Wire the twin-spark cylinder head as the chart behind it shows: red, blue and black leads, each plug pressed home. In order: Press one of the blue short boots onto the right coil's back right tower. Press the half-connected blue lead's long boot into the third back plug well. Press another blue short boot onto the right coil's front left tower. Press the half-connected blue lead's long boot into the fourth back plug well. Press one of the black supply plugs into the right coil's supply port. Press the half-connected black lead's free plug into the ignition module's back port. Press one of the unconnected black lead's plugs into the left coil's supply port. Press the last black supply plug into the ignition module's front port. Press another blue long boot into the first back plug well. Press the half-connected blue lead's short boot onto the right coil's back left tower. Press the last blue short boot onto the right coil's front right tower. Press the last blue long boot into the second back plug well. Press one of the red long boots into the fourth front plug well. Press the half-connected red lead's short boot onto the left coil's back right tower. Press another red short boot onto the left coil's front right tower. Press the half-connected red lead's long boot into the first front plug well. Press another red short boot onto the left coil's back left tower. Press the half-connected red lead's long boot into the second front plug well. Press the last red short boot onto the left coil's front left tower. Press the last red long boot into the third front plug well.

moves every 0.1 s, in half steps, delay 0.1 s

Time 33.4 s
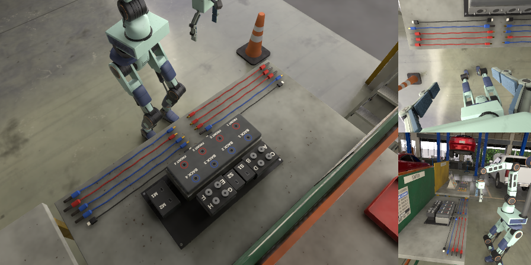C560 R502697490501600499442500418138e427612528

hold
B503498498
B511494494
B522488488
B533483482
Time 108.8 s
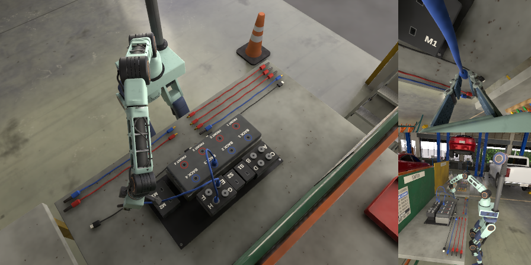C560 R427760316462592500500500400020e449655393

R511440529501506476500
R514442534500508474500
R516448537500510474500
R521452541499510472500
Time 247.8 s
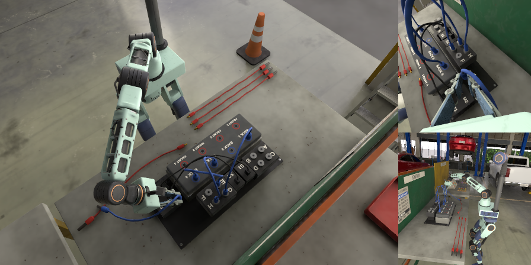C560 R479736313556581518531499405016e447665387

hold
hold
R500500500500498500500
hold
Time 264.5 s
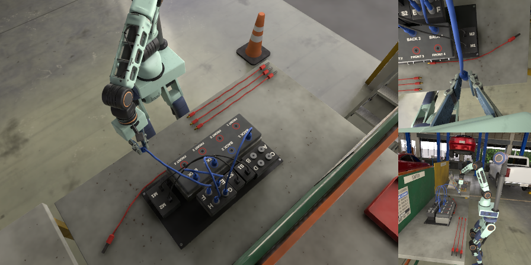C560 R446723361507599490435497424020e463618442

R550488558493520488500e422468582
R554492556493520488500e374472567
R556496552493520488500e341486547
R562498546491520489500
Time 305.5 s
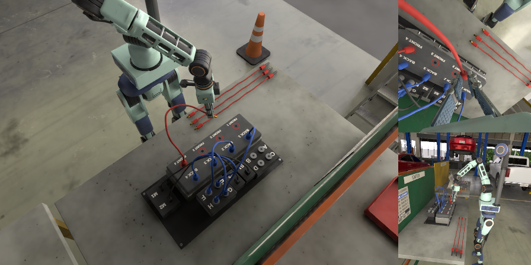C560 R515725401513599501498499600016e428610417

R536438471499494506500
R538440469497494507500
R537444472497492507500
R540450473497492507500
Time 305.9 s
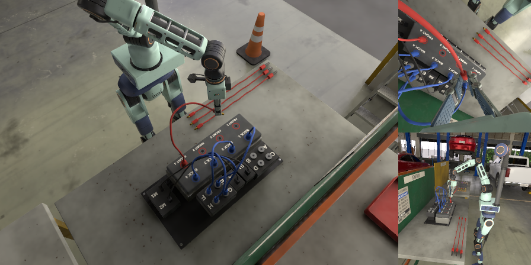C560 R522711395508600501493500600016e432611415

R542454469494490506500
R547458466494490506500
R552462465494488506500
R555470463494488506500
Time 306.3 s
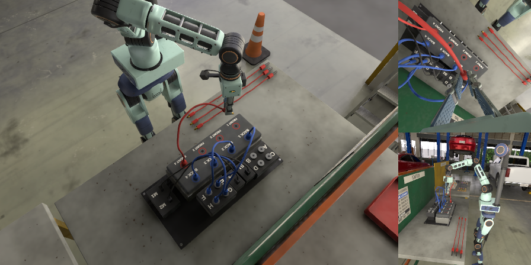C560 R531701388503600499486501599016e442614412

R557474462493486507500
R558480461491486508500
R559486463491484508500
R561492462489480509500
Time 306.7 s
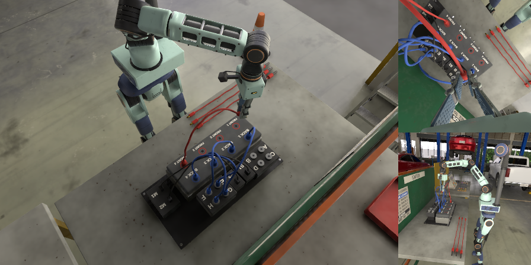C560 R543695380497600495476504597016e457620408

R561498462487480510500
R562506464484478512500
R557516467482476513500
R550522471483476515500
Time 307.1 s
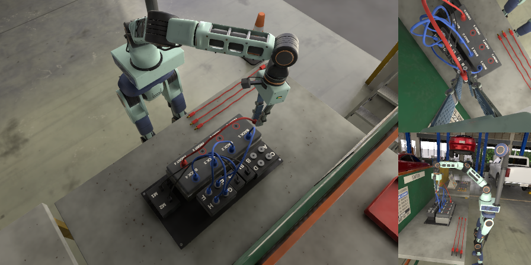C560 R554694373491599488463508592016e476630407

R543526475483478515500
R539530480482478516500
R533534482483478518500
R528538485483478518500
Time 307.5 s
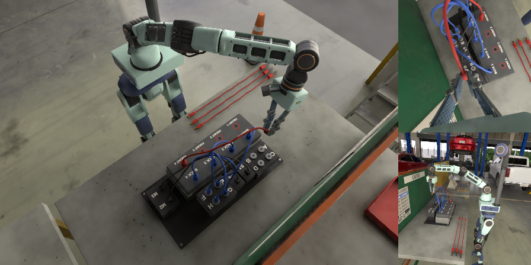C560 R565701367481595473444512582016e492640412

R522544486484478519500
R516548488484480519500
R514554489484482519500
R511558491484482519500
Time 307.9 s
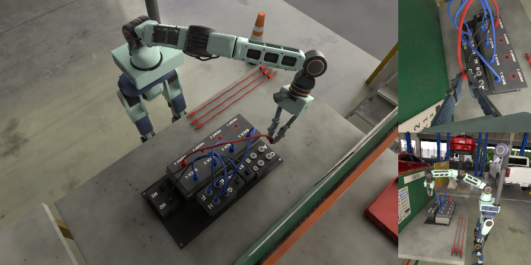C560 R570710364473587459430512571016e502648417

R506562494483482522500
R500566496485482521500
R498570497487484520500
R496566498489488516500
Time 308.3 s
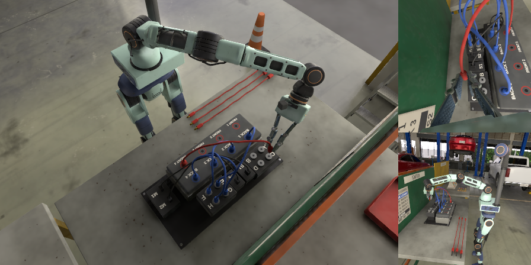C560 R571722362467578447421508561016e508656419

R496560500493492511500
R494552501495494510500
R493544500495496508500
R494538501499496506500
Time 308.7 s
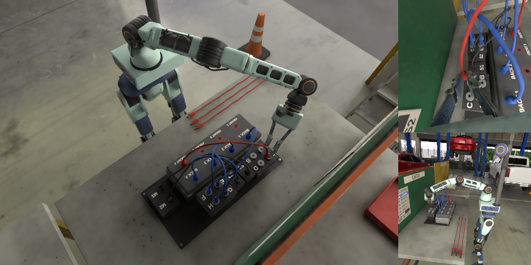C560 R569737362463570439416502554016e511664420

R497530502
R497522502499498503500
R498516501
hold
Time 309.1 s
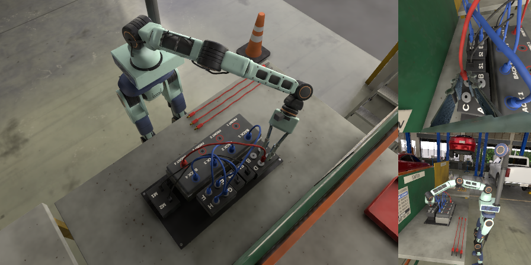C560 R568744362461568437415500552016e511667420

hold
hold
hold
hold
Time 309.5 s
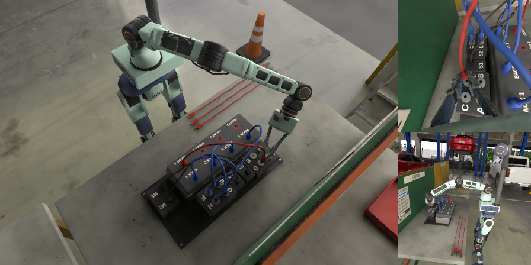C560 R568746362461567437415499552016e512668420

R501502502498500501500
R500506504499502503500
R500508504499502503500
R498508501
R499506498
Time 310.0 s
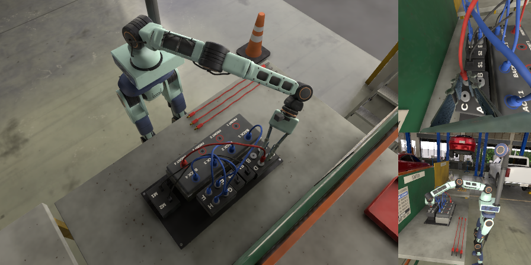C560 R568747363460566437415499553016e513669422

R500506500
R500508500
R500508500
R500510500
